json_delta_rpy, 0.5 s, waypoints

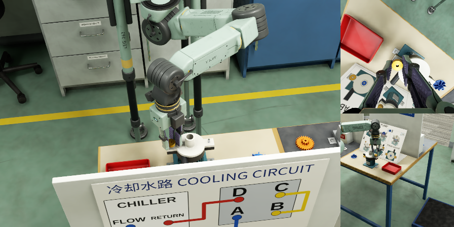R 696 -54 122, 0 0 -100, -51 86 0, 23. Camera 1504 -140 1115, -67 8 -73, 17 98 -5

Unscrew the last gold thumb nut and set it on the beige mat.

{"arm": {"position": {"x": -0.3, "y": 0.1, "z": 1.6}, "rotation": {"roll": 0.0, "pitch": 0.0, "yaw": 64.0}, "grip": 0.12}}
